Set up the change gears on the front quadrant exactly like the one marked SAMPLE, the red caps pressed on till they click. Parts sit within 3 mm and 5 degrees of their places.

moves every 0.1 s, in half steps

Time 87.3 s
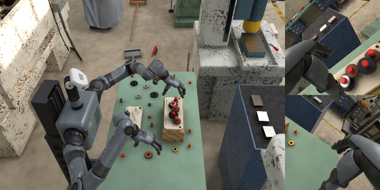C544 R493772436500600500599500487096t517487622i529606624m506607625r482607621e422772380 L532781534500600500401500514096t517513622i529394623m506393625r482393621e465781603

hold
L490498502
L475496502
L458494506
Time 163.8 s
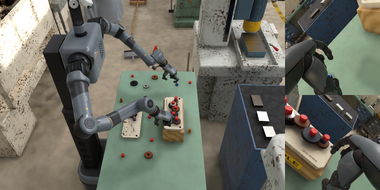C544 R517801493500600500600500504043t517506620i527587621m506544575r487540567e424732436 L536819611500600500405500533030t517485608i527422609m506456574r487460566e441746667

L567518563501494498500
L550530547
L528534527500496500500
L511530511
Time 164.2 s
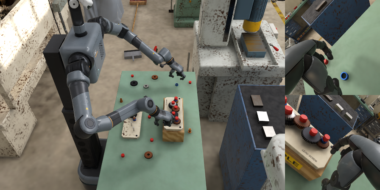C544 R517801493500600500600500504043t517506620i527587621m506544575r487540567e424732436 L547824621500600500405500530030t517485608i527422609m506456574r487460566e448745664

L501518503
hold
hold
L500518500t501497500i500503500
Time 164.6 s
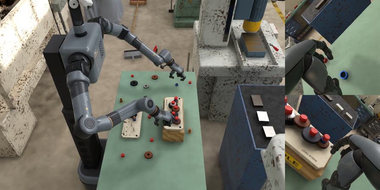C544 R517801493500600500600500504043t517506620i527587621m506544575r487540567e424732436 L548827622500600500404500529030t517485608i527422609m506456574r487460566e448747663

L500538500t500495500i499505500
L499554502
L499560502t500496500i500505500
L500550500t500497500i500504500
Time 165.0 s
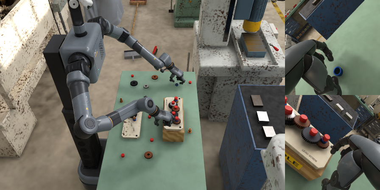C544 R517801493500600500600500504043t517506620i527587621m506544575r487540567e424732436 L548838622500600500404500529023t517481608i526427609m506456574r487460566e449751658

L500534500
L500516500t500500499i500501500
Lt500499499i500504499m500500499r500500499
Lt500494498i499508497m500500497r500500497
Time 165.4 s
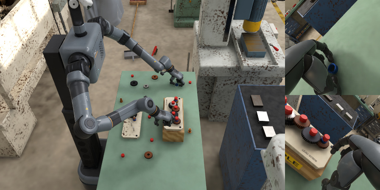C544 R517801493500600500600500504043t517506620i527587621m506544575r487540567e424732436 L548842622500600500404500529020t517479607i526430609m506456574r487460566e449753655

Lt501488497i499512495
Lt500499501i500501501m500500502r500500501
L500500500t500501502i500499503m500500503
L500502500t500503501i500499502m500500502
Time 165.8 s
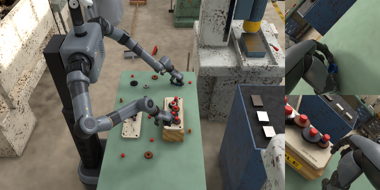C544 R517801493500600500600500504043t517506620i527587621m506544575r487540567e424732436 L548842622500600501404500529012t517474607i526436608m506456574r487460566e449753655

Lt500497499i499505499m500500497r500499498
L498502499t501493498i500508497r500500497
Lm500500497
Lt501493499i500506498m500500497r500500497
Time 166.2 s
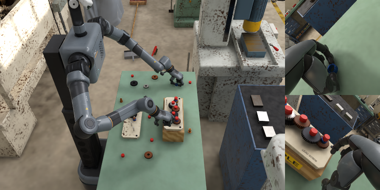C544 R517801493500600500600500504043t517506620i527587621m506544575r487540567e424732436 L548842622500600501404500529009t517472607i525439608m506456572r487460563e449753655

Lm500500497r500500497
Li500507497m500500497
L500498500t501494498m500500497r500500497
L502492501
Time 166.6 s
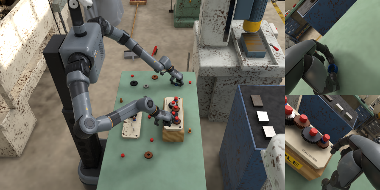C544 R517801493500600500600500504043t517506620i527587621m506544575r487540567e424732436 L547842622500600501404500529008t517472607i525438608m506456568r487460560e449753655

L502478501m500500497r500499497
L498462499
L490440493
L480424481m500499498r500499499
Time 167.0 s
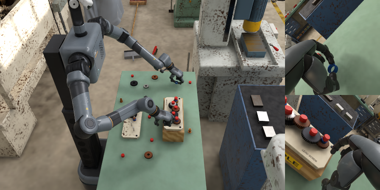C544 R517801493500600500600500504043t517506620i527587621m506544575r487540567e424732436 L547834621500600501404500529008t517471607i525438608m506456565r487459557e447750660

L460428461
L438448446
L426470434
L421486430e459516504
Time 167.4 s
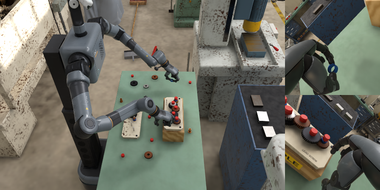C544 R517801493500600500600500504043t517506620i527587621m506544575r487540567e424732436 L535822611501600501404500529008t517471607i525438608m506455564r487458557e439750665

L418494426e460520496
L418494426e461524490
L418494426e461528485
L418496428e462528482
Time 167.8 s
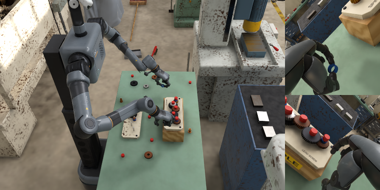C544 R517801493500600500600500504043t517506620i527587621m506544575r487540567e424732436 L518821595501600501404500529008t517471607i525438608m506455564r487458557e430755663

L418496426
L420496427
L420496427
L420496427
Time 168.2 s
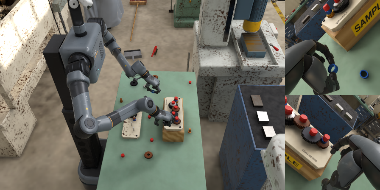C544 R517801493500600500600500504043t517506620i527587621m506544575r487540567e424732436 L500820579501600501404500529008t517471607i525438608m506455564r487458557e422761657

L419494429
L418494428e469524465
L419498429e473524462
L422504432e471524460
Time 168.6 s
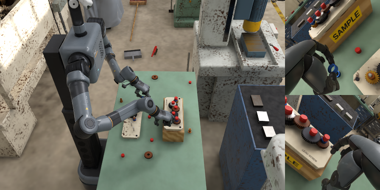C544 R517801493500600500600500504043t517506620i527587621m506544575r487540567e424732436 L483819564501600500404500529008t517471607i525438608m506455564r487458557e415767649

L435514442
L452526456
L472532475
L487528490
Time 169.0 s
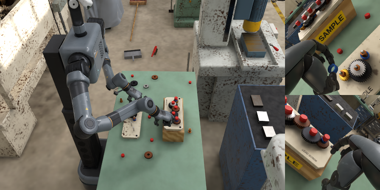C544 R517801493500600500600500504043t517506620i527587621m506544575r487540567e424732436 L472823554501600501404500529008t517471607i525438608m506455564r487458557e410770643

L496516498
hold
hold
hold
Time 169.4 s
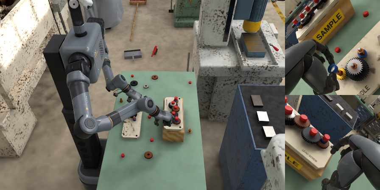C544 R517801493500600500600500504043t517506620i527587621m506544575r487540567e424732436 L471825554500600501404500529008t517471607i525438608m506455564r487458557e410770642

L500514500
L502530501
L501532503
L502526501
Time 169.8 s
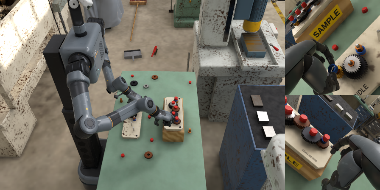C544 R517801493500600500600500504043t517506620i527587621m506544575r487540567e424732436 L472831554500600501404500529008t517471607i525438608m506455564r487458557e410771642

L500516500
hold
hold
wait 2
L499506502
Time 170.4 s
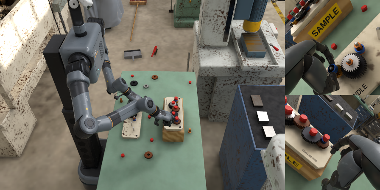C544 R517801493500600500600500504043t517506620i527587621m506544575r487540567e424732436 L472832554500600500404500529008t517471607i525439608m506455564r487458557e410771641

L499512502
L500510500
hold
hold
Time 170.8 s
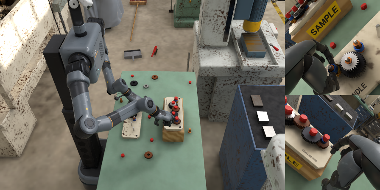C544 R517801493500600500600500504043t517506620i527587621m506544575r487540567e424732436 L472834554500600501404500529008t517471607i525438608m506455564r487458557e410771641

hold
Lt501497499i500504498
L500498500t500499500i500501500
Lt500501500i500499500
L500498500t500502500i500498500
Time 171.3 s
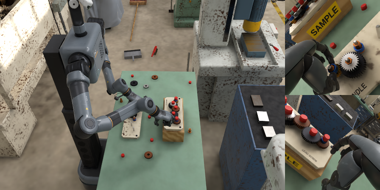C544 R517801493500600500600500504043t517506620i527587621m506544575r487540567e424732436 L472834554500600501404500529009t517472608i525437609m506455564r487458557e410771641

L499496502t500503500i500498499
L499490502t500504501i500497500
L500476500t500505500i500494500m500501504r500501504e504498506
L499458502501498498500t500503500m500500506r500502506e502496510
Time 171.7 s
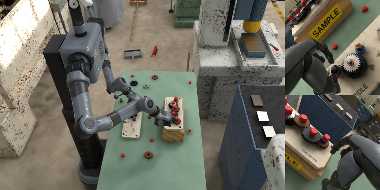C544 R517801493500600500600500504043t517506620i527587621m506544575r487540567e424732436 L472830554500600500404500529017t517477608i526432609m506456565r487459559e410771642

L500434520501490498500m500500506r500502506
L501424544500484500500m500500506r500501506
L503444575500480500500m500501505r500500504
L506470598500478500500m500501504
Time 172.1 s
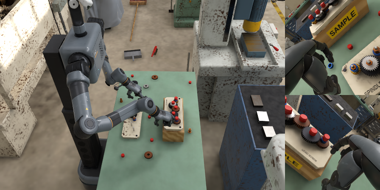C544 R517801493500600500600500504043t517506620i527587621m506544575r487540567e424732436 L472817566501600500401501517018t517478608i526430609m506456573r487460566e405767648

L507490612500478500500e467450567
L505498615500478500500m500500501r500500501e469442567
L506500613502478501500m500500501e468438560
L505500611502478501500e467436553
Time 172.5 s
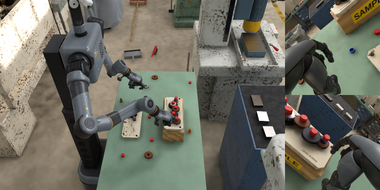C544 R517801493500600500600500504043t517506620i527587621m506544575r487540567e424732436 L473816590500600500400500501018t517478608i526430609m506456575r487460567e398755662

L501502611500478500500e466432549
L494502612500478500500e468428545
L489500613503478499500e468424541
L485500611503478499500e467422532
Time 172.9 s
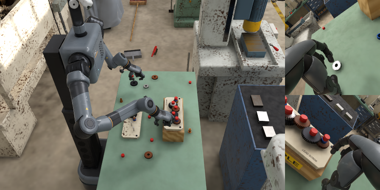C544 R517801493500600500600500504043t517506620i527587621m506544575r487540567e424732436 L472816615500600500401500484018t517478608i526430609m506456575r487460567e391739672

L477500610502478501500e464420524
L470500607500478500500e463420517
L464502604501478498500e459426509
L461506603503478499500e459436500
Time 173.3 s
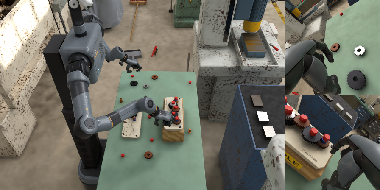C544 R517801493500600500600500504043t517506620i527587621m506544575r487540567e424732436 L465816638500600500405500468018t517478608i526430609m506456575r487460567e383721676

L464518589502480501500
L471530568502484501500
L483532541501488498500
L493528517501492498500
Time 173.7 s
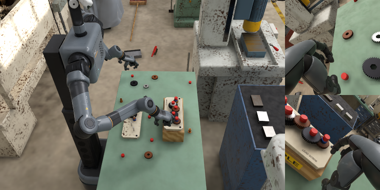C544 R517801493500600500600500504043t517506620i527587621m506544575r487540567e424732436 L460821650500600500409500459018t517478608i526430609m506456575r487460567e376718673

R500500500 L498516504
L500506500
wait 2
Li500500501
Lt500502504i500496506m500500504
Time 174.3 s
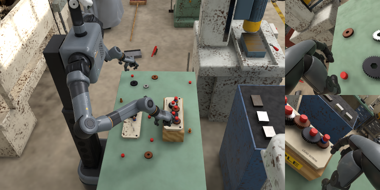C544 R517801493500600500600500504043t517506620i527587621m506544575r487540567e424732436 L460824650501600500409501458018t517478608i526430609m506456575r487460567e375720672

Lt500511512i501485514m500494522
Lt500525515i502472514m500471543
Lt500530510i503470507m500448543
Lt500525503i502480501m500447527
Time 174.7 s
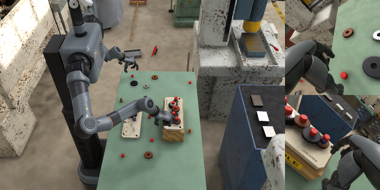C544 R517801493500600500600500504043t517506620i527587621m506544575r487540567e424732436 L460824650501600500409501458066t516500623i528403624m506432617r487460567e375720672

Lm500462508
Li500498500m500481500
Lm500492499
Lt500498501i500502501m500503500
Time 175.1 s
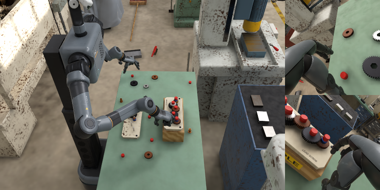C544 R517801493500600500600500504043t517506620i527587621m506544575r487540567e424732436 L460824650501600500409501458096t516513622i529394623m506394625r487460567e375720672

L500506500t500492502i499508501m500510500
L502510501t500489502i499511501m500512500
L503514499t500487501i499512500m500511500
L501514498i499511500m500512500e508510501
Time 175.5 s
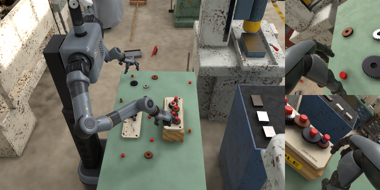C544 R517801493500600500600500504043t517506620i527587621m506544575r487540567e424732436 L460825650501600501409501458085t516505623i528404625m506404625r487460567e375722672

L500514500i499512500m500512500e509512499
L502516501i499512500m500512500
L502516501t500497498i499512500m500512500
L502516501t500492499i499510500m500507500
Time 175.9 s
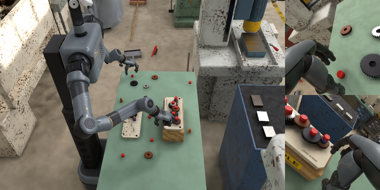C544 R517801493500600500600500504043t517506620i527587621m506544575r487540567e424732436 L460829650501600500409501457060t517497624i527420625m506420625r487460567e376724671

L500524500t500489500i500505500m500505500
L501532498t500488500i500503500m500504500
L500534500t500499500m500501500
L499530502t500497499i500504499m500504499r500500499
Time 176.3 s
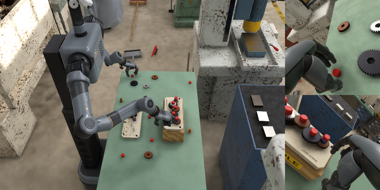C544 R517801493500600500600500504043t517506620i527587621m506544575r487540567e424732436 L460835650501600500409501458043t517485624i526426625m506426625r487460567e376730669

L500518500t500499500i500501500m500501500r500499500
Lt500495500
Lt500495500r500500501
Lt500497500i500501500m500501500
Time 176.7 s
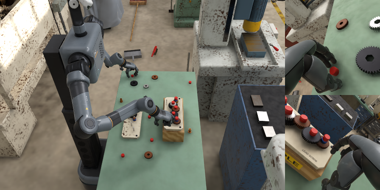C544 R517801493500600500600500504043t517506620i527587621m506544575r487540567e424732436 L460838650501600500409501458039t517482623i526427625m506427625r487459567e376732668

Li500502500m500502500
L500502500t500496500i500505500m500505500
Lt500495500i500505500m500505500
Li500505500m500505500
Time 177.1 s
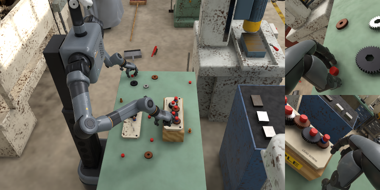C544 R517801493500600500600500504043t517506620i527587621m506544575r487540567e424732436 L460838650501600500409501458032t517479623i526431625m506431625r487460567e376732668

Lt500496500i500505500m500505500
Lt500496500i500505500m500505500
Lt500496500i500505500m500505500
Lt500496500i499505500m500505500
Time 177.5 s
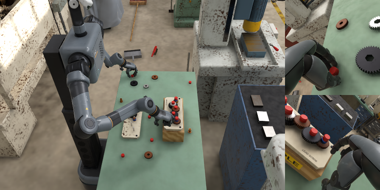C544 R517801493500600500600500504043t517506620i527587621m506544575r487540567e424732436 L460838650501600500409501458021t517475623i525437625m506437625r487460567e376732668

Lt500495500i499505500m500505500
L500498500t500495500i499506500m500505500
L500492500t500498500i499506500m500506500
L500478500t501491498i500505498m500504498r500500499e505480513
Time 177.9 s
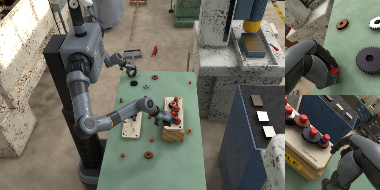C544 R517801493500600500600500504043t517506620i527587621m506544575r487540567e424732436 L460837650501600500409501458015t517473624i524442626m506442626r487460567e376731668

L501462498t503476492i499511495m500510494r500500497
L503442488500504500500t505462483i499516492m500515490
L508426475500508500500t505461482i499518492m500517490r500500497
L518428451500510500500i498519491m500519490r500500497e517466520
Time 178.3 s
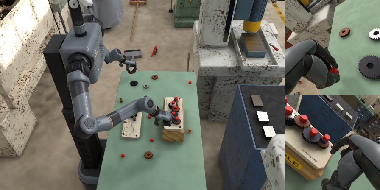C544 R517801493500600500600500504043t517506620i527587621m506544575r487540567e424732436 L461825648501600500408501460010t517469623i524443624m506442624r487460564e377722673

L529444427501510498500r500500497e526498515
L534464410501510498500t504466485i499518493m500518491r500500497e531536504
L536480405500510500500t503472489i499514494m500515492r500500497e534564493
L531488400500510500500t504468487i499516493m500517491e532578481
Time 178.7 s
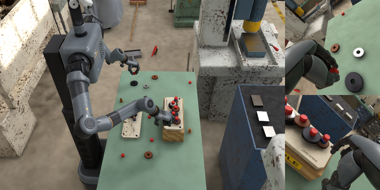C544 R517801493500600500600500504043t517506620i527587621m506544575r487540567e424732436 L468816630502600501406502467011t516469623i524443625m506442625r487460560e383728674

L526490398500510500500t505465484i499518491m500519489r500499497e532584470
L520492396501510498500t505463483i498519491m500520489e528584464
L514494395501510498500e528582455
L506496394498510499500r500499499e526576450
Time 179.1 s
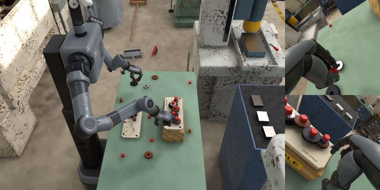C544 R517801493500600500600500504043t517506620i527587621m506544575r487540567e424732436 L473815608503600502403503474010t516469623i524444624m506442625r487459558e389746666

L502496392498510499500e525572446
L498498393498510499500e526568439
L495500394500510500500e524562434
L492502395500510500500e524554432
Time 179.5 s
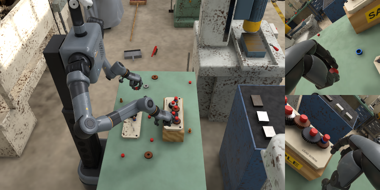C544 R517801493500600500600500504043t517506620i527587621m506544575r487540567e424732436 L473814584503600501402503481010t516469623i524444624m506442625r487458557e395761653

L492502395498510499500e525548430
L492504397498510499500e526544428
L493508399500510500500e526538428
L495518415500510500500e523528440
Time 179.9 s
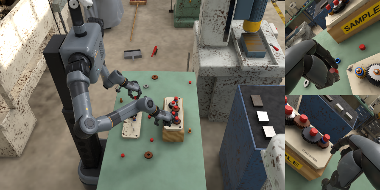C544 R517801493500600500600500504043t517506620i527587621m506544575r487540567e424732436 L471815562504600501401504488010t516469623i524444624m506442625r487458557e401771637

L497528436498508499500e519518456
L499530462498504499500e512508477
L500526485498504499500
L499516497t505466485i499516493m500519489r500499499
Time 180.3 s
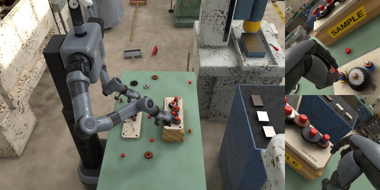C544 R517801493500600500600500504043t517506620i527587621m506544575r487540567e424732436 L471821552505600501400505493010t516469623i524444624m506442625r487458557e404773631

Lt504473490i499513495m500516492
Lt504474490i499512495
hold
L500500500m500515492
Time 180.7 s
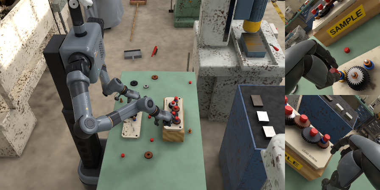C544 R517801493500600500600500504043t517506620i527587621m506544575r487540567e424732436 L471822552505600501400505493010t517469623i524443624m506442625r486457556e404773631

L503508499
L504518500
L504520500
L502520501
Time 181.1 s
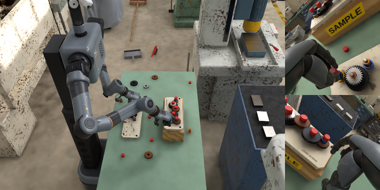C544 R517801493500600500600500504043t517506620i527587621m506544575r487540567e424732436 L471825552505600501400505493010t517469623i524443624m506442625r486457556e404774631

L500518500
L499518502
L499514502t503472489i499513495m500516492
L499512502500500500500t504468487i499515494m500517491
